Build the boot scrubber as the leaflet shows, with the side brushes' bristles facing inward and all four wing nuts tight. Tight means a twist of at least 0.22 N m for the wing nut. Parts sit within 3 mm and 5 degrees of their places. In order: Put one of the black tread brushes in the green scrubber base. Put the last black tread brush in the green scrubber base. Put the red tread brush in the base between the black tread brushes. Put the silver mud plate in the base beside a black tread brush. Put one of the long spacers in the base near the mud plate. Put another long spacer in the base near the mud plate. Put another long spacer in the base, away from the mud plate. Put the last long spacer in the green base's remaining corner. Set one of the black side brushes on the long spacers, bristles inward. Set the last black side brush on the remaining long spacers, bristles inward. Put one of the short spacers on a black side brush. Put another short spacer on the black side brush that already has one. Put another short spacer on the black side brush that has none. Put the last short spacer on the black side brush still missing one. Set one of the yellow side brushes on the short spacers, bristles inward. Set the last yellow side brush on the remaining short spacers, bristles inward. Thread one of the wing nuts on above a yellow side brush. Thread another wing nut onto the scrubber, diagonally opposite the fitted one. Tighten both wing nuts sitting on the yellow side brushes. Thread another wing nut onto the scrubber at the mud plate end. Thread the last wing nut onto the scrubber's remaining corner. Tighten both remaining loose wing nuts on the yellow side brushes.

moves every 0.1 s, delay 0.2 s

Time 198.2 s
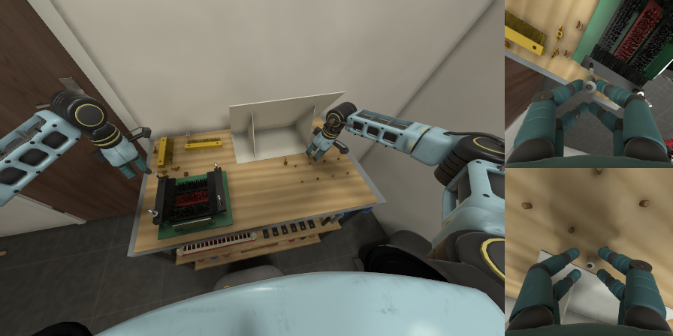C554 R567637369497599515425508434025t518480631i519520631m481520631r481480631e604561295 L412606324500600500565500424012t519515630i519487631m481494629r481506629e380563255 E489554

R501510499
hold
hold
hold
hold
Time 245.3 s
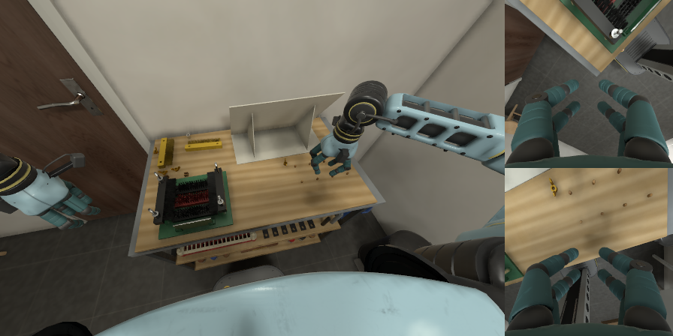C554 R555602327498600501599502484027t518478631i519522631m481521631r481479631e616548280 L399593287499600500579500438027t519521631i519478631m481479631r481521631e371547217 E489554

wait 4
R500499499
R499499499
hold
hold
hold
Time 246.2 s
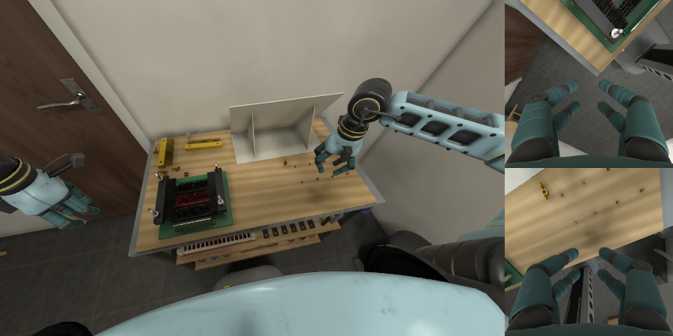C554 R557602327499600499598501479027t518478631i519522631m481521631r481479631e617548279 L399593287499600499579500438027t519521631i519478631m481479631r481521631e372547217 E489554

hold
B501504507
B502511520
B503520537
B504528552
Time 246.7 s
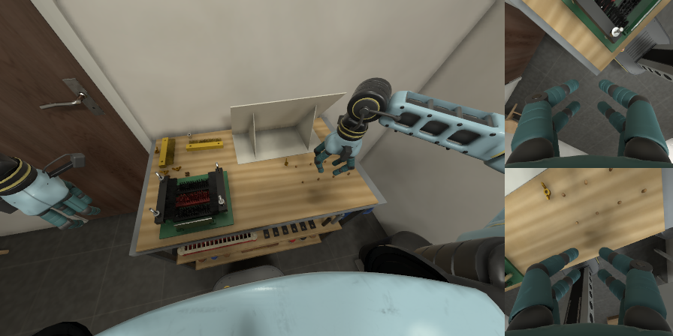C554 R556602327499600499598501479027t518478631i519522631m481521631r481479631e617548279 L398593287499600499579500438027t519521631i519478631m481479631r481521631e371547218 E489554

B505535563
B505539570
B505539571
B505536567
B505532558
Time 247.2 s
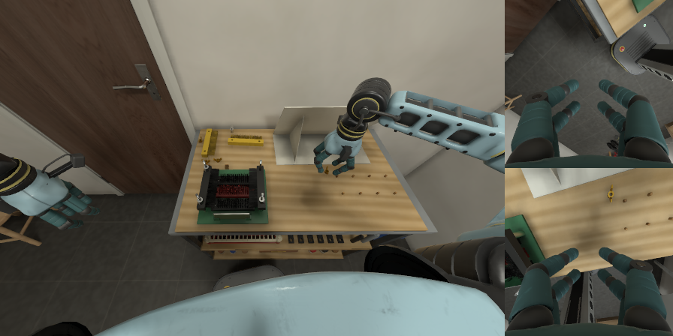C554 R557602327499600499598501479027t518478631i519522631m481521631r481479631e621548276 L399593287499600499579500438027t519521631i519478631m481479631r481521631e374547219 E489554

B504525546
B503517531
B501508515
B503506512
B507510522
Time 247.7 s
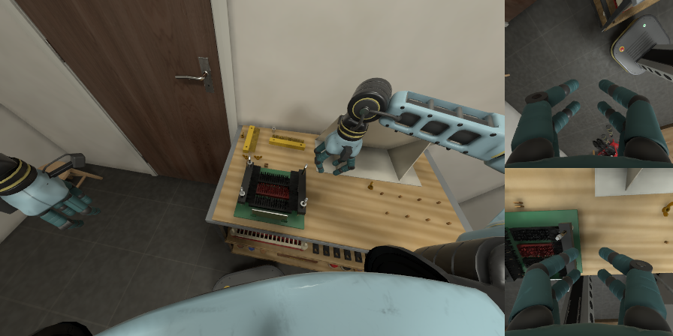C554 R557602327499600499598500479027t518478631i519522631m481521631r481479631e619548279 L399593287500600500579500438027t519521631i519478631m481479631r481521631e373547217 E489554

B512519540
B515526554
B518532565
B520534570
B520534571
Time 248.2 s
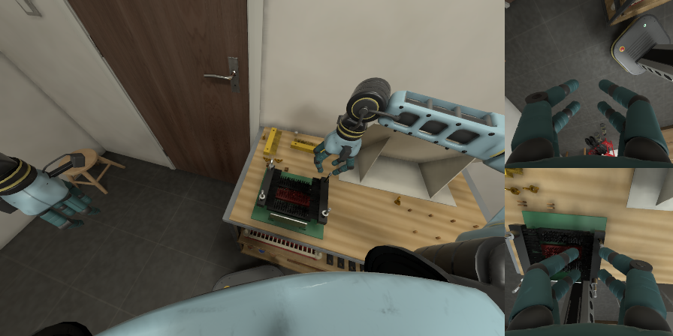C554 R556602327499600499598501479027t518478631i519522631m481521631r481479631e619548276 L398593287499600499579500438027t519521631i519478631m481479631r481521631e372547219 E489554

B518532566
B515527557
B512521543
B508513527
hold
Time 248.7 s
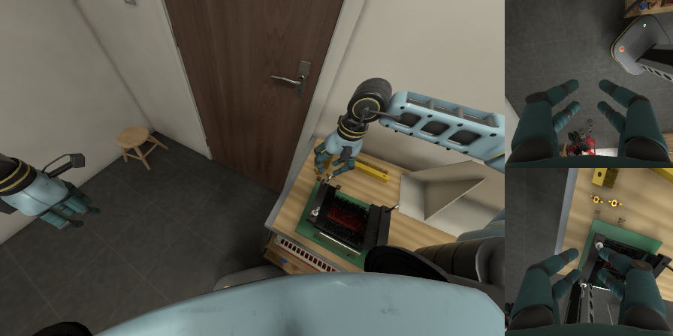C554 R557602327499600499598500479027t518478631i519522631m481521631r481479631e620548276 L399593287500600499579500438027t519521631i519478631m481479631r481521631e374547218 E489554

hold
hold
hold
hold
hold
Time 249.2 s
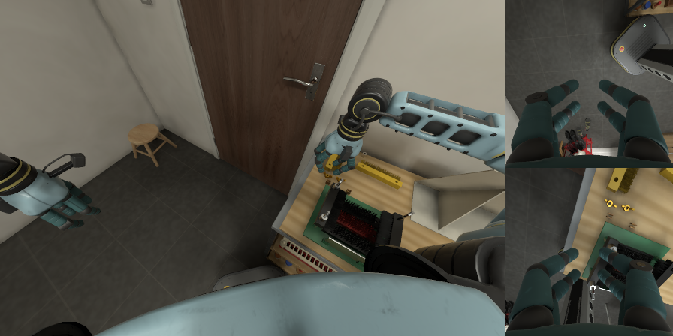C554 R556602327499600499598501479027t518478631i519522631m481521631r481479631e616548279 L399593287499600500578500438027t519521631i519478631m481479631r481521631e371547217 E489554

hold
R501500499
hold
hold
hold
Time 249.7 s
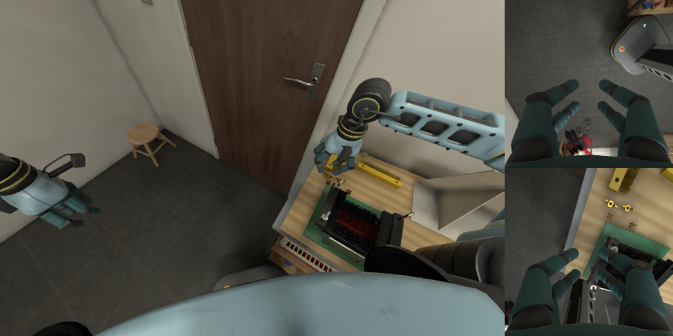C554 R557602327499600499598501479027t518478631i519522631m481521631r481479631e617548279 L399593287499600499579500438027t519521631i519478631m481479631r481521631e371547217 E489554

R511503501500508500500t500491501i500509500m500509501r500491500
R524506504500517500500t500479501i500521500m500521501r500479500
R545513509500532500500m500521500r500479500
R562519514500545500500
R575524517500556500500
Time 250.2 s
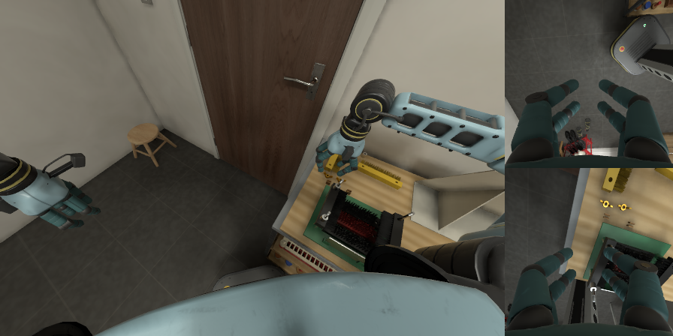C554 R560603328499600499595501470051t518466632i519533632m481532632r481468632e618548278 L399593287500600499579500438027t519521631i519478631m481479631r481521631e372547217 E489554

R581527518500561499500
R586528518500563499500
R588528519501564499500
R589527519501564499500
R589527519501564498500
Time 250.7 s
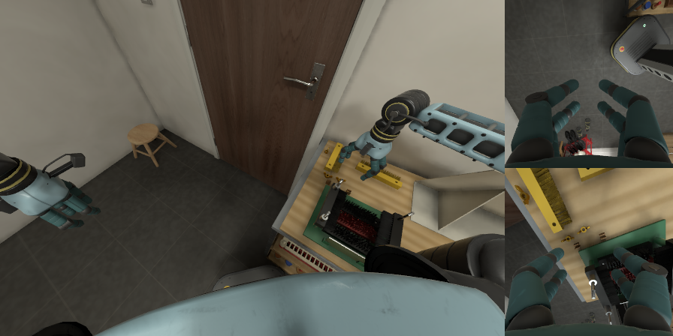C554 R588613335498600499551501414068t518458632i519542631m481543631r481457631e621549267 L399593287499600500579500438027t519521631i519478631m481479631r481521631e371547217 E489554

R588526519500564498500
R585526518500562498500
R575526516501555498500
R562525513501546498500
R541522509501531498500
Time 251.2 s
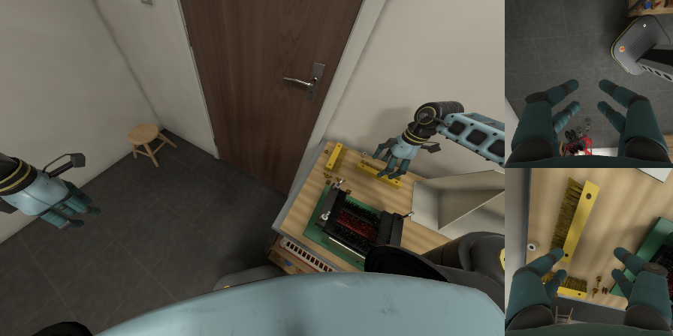C554 R622623343498600500470499404068t518458632i519542631m481543631r481457631e621550268 L399593287499600500579500438027t519521631i519478631m481479631r481521631e371547217 E489554

R523518505501518498500
R509511502
hold
hold
hold
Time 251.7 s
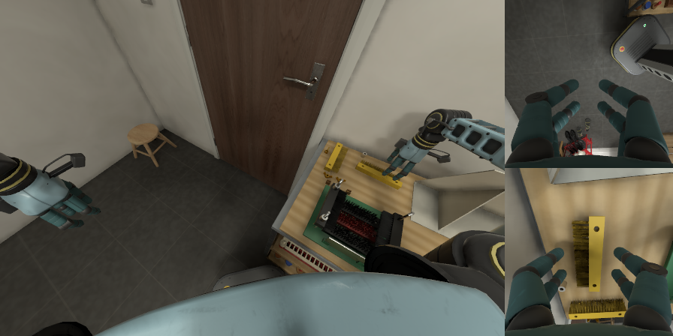C554 R635631346500600501440500420068t518458632i519542631m481543631r481457631e619553275 L399593287499600500579500438027t519521631i519478631m481479631r481521631e371547216 E489554

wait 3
R499499499
hold
hold
R498505500
R498512501
R498520502
R498524502
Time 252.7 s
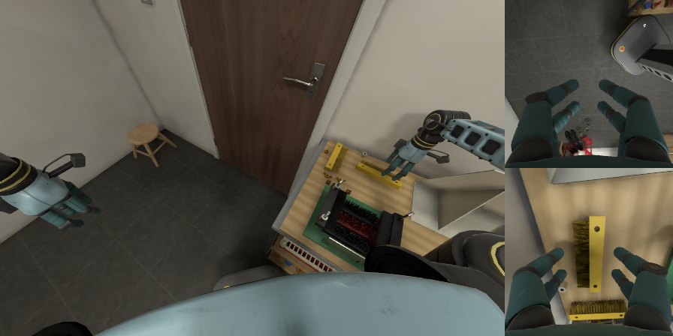C554 R635631346500600501440501420068t518458632i519542631m481543631r481457631e619553275 L399593287499600499579500438027t519521631i519478631m481479631r481521631e371547217 E489554

R498524501
R499522500
R499517499
R500513499
hold
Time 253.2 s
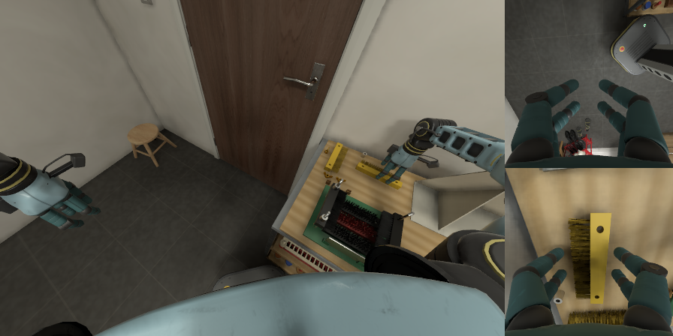C554 R634640347500600501440501420068t518458632i519542631m481543631r481457631e617555278 L399593287499600499579500438027t519521631i519478631m481479631r481521631e371547217 E489554

R499503499
hold
hold
hold
Rt500505500i500494500m500494500r500506500
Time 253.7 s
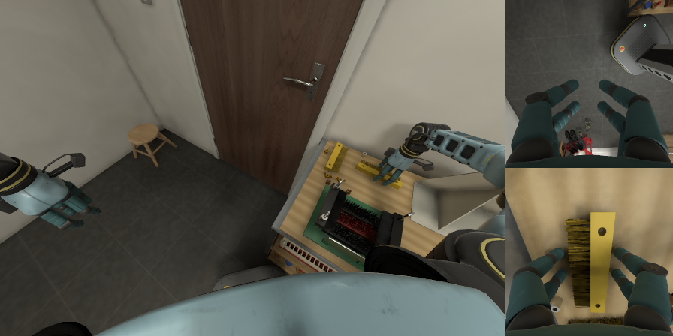C554 R634643347500600501440501420068t518458632i519542631m481543631r481457631e616556279 L399593287499600499579500438027t519521631i519478631m481479631r481521631e371547217 E489554

Rt500511500i500488500m500488500r500512500
Rm500488500
Rt500502500i500497500m500496500r500503500
Rt500506498i500490498m500490498r500510498
Rt500512497i500481496m500481496r500519496
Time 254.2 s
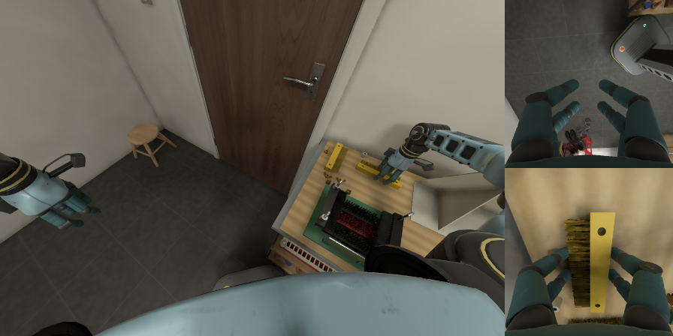C554 R634643347500600501440501420053t518466632i519535631m481535631r481465631e616556279 L399593287499600499579500438027t519521631i519478631m481479631r481521631e371547217 E489554

R500498499t500516496i500476494m500476494r500524494
R500491499t500514497m500477495
R498480499500499500500r500522495
R492463497500493500500
R484448495500485500500
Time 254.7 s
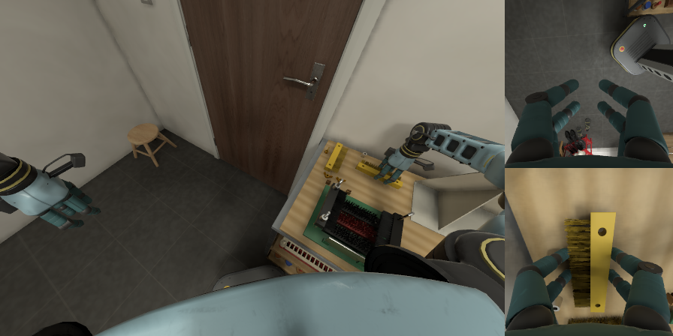C554 R634642347500600501440501420050t518467630i519534631m481534631r481467631e616556279 L399593287499600499579500438027t519521631i519478631m481479631r481521631e371547216 E489554

R468441488500471501500
R452441482500457501500
R437446476500444500500
R428450473500435500500
R422454471499430500500
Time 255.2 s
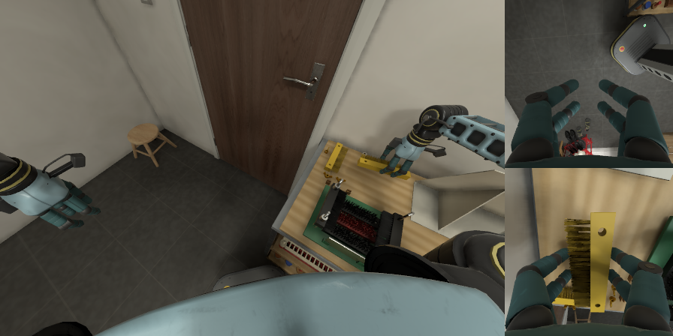C554 R624624344500600502467502406050t518467630i519534631m481533631r481467631e620551270 L399593287499600499579500438027t519521631i519478631m481479631r481521631e371547217 E489554

R420456470499428500500
R419458470499427500500
R418459469499427501500
R420460470499428501500
R426462471498432501500
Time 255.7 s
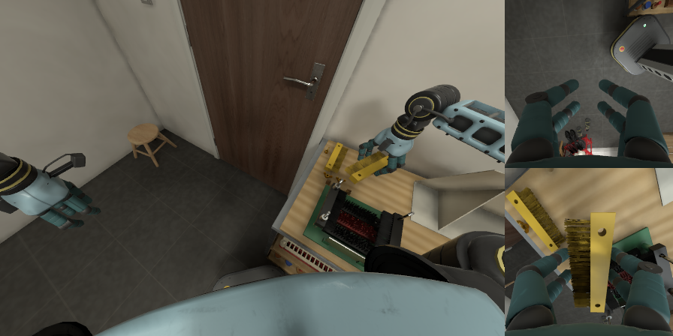C554 R594607334500600502554501416050t518467630i519534631m481533631r481467631e623548262 L399593287499600499579500438027t519521631i519478631m481479631r481521631e371547217 E489554

R440468476498444501500
R456476482499458501500
R473485489499474501500
R486492493
hold
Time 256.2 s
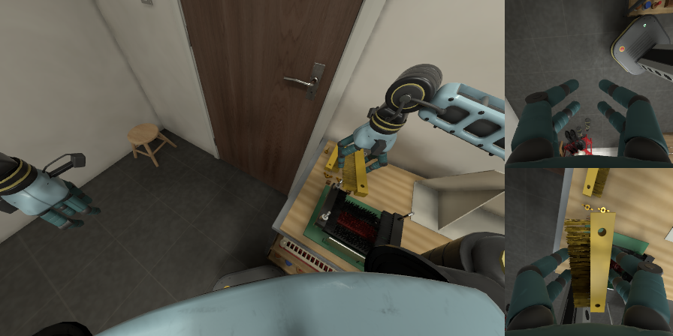C554 R570594324499600500597501477050t518467630i519534631m481533631r481467631e622548267 L399593287499600499579500438027t519521631i519478631m481479631r481521631e372547217 E489554

hold
hold
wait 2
B499499494
B499497484
B498494472
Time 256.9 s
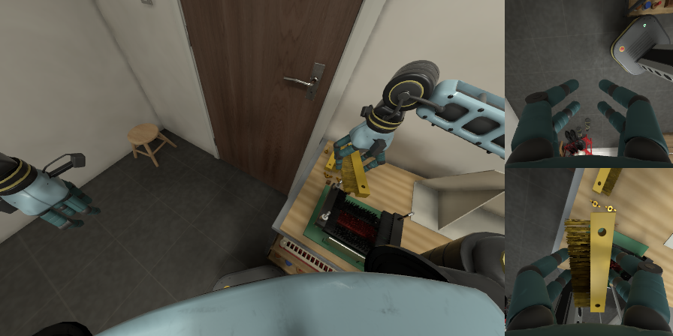C554 R568593323499600499599501485050t518467630i519534631m481533631r481467631e621548269 L399593287499600499579500438027t519521631i519478631m481479631r481521631e371547217 E489554

B496491461
B494489450
B494488440
B493487433
B492485427
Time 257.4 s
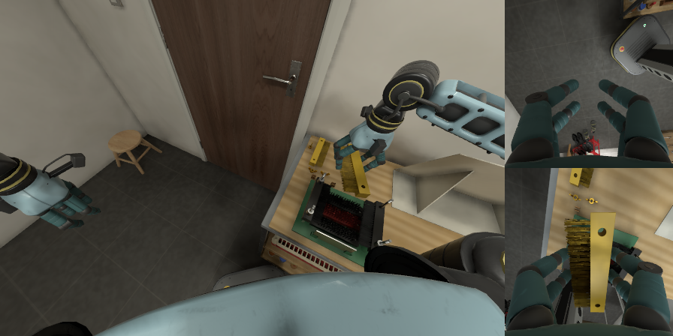C554 R568593323499600499599501485050t518467630i519534631m481533631r481467631e621548268 L399593287500600499579500438027t519521631i519478631m481479631r481521631e372547216 E489554

B492484422
B492483419
B491483418
B491483419
B492484421
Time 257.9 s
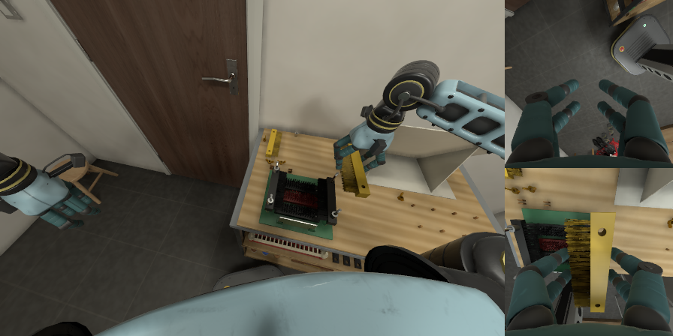C554 R568593323499600499599501485050t518467630i519534631m481533631r481467631e621548269 L399593287499600499579500438027t519521631i519478631m481479631r481521631e372547217 E489554

B493485426
B493487432
B494488440
B495489448
B496491459
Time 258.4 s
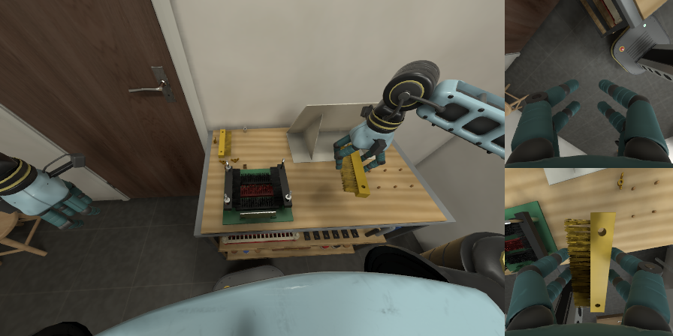C554 R568593323498600499599501485050t518467630i519534631m481533631r481467631e621548269 L399593287499600499579500438027t519521631i519478631m481479631r481521631e371547217 E489554

B497494470
B498497482
B499498492
R498499499 B500498492
B502496483
